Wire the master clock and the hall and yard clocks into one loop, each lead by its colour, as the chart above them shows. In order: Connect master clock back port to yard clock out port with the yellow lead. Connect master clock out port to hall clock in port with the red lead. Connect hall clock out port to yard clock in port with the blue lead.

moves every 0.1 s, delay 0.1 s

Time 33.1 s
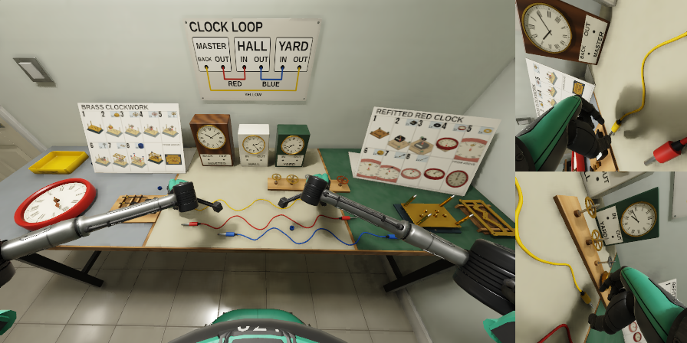C545 R564631346556583503495500600025t515518624i515572625m506543575r491540566l479539560e604580266 L431632339440580497505499400012t515472624i515434626m506456574r490460566l478461560e396569266 E500542

Rt500509500i500495500
Rt500499500
Rt501505498i501491498m500500498r499500499l500500499
R500500500t500503500i500498500m500501500r499500500l501500500 L500500500
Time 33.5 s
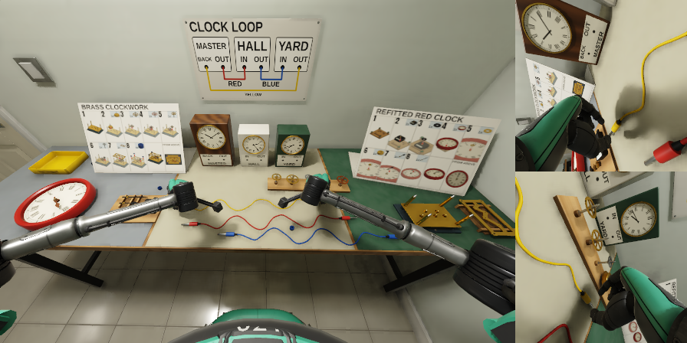C545 R564631346556583503495500600017t515523624i515566625m506543574r490540565l479539560e604580266 L431632339440580497505499400012t515472624i515434626m506456574r490460566l478461560e396569266 E500542

R499505500t501507499i501496499m500500499l500500499 L500504500500499500500
R498511501500499500500t500498501i499503501m500500501r500500501l500500501 L500510500
R498514501t500499500i500501500 L500514501
R499514501t500505499i500495499m500500499r500500499l500500499 L500515501
